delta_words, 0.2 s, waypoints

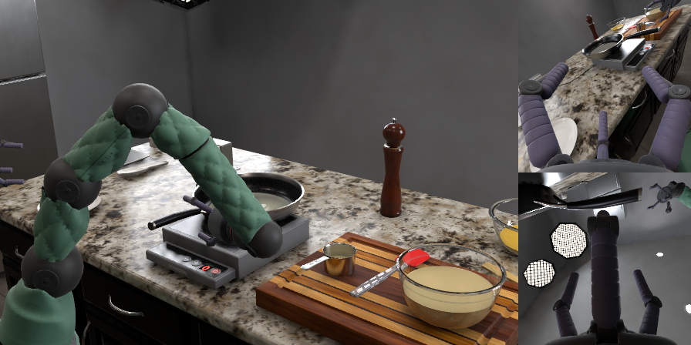R -148 566 1317, -57 8 82, -78 27 -57, 102. L -661 533 1579, 100 7 4, 5 -14 -99, 102. Camera 784, -1 34 94, 100 3 0

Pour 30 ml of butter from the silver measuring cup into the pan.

R right 26 near 2 cw 5 tipright 9 L right 0 tipaway 0
